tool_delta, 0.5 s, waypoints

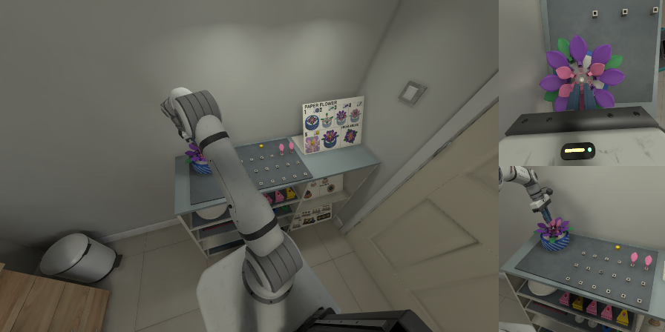R -265 564 675, 28 96 8, 30 -1 -95, 7. Camera 723, 0 73 68, 100 0 0

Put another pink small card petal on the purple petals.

R491499517501499498493
